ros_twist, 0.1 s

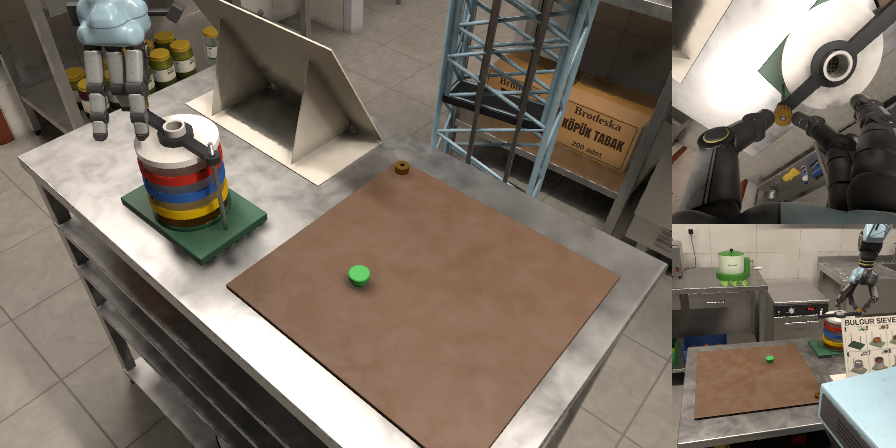R 809 -339 210, 1 0 -100, 84 55 1, 22, tips 0 -25 175, 30 94 176, 0 20 178, -30 103 174. Base. Camera 1326 393 718, -60 -40 -69, -55 84 -1

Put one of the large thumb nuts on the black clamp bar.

twist: {linear: {x: -0.008, y: -0.003, z: -0.004}, angular: {x: 0.00, y: 0.00, z: -0.19}}
gripper: {position: 0.007}
thumb: {thumb_x: 0.000, thumb_y: 0.000, thumb_z: 0.000}
index: {index_x: 0.000, index_y: 0.000, index_z: 0.000}
middle: {middle_x: 0.000, middle_y: 0.000, middle_z: 0.000}
ring: {ring_x: 0.000, ring_y: 0.000, ring_z: 0.000}
cmd_vel: {linear: {x: 0.000, y: 0.000}, angular: {z: 0.00}}
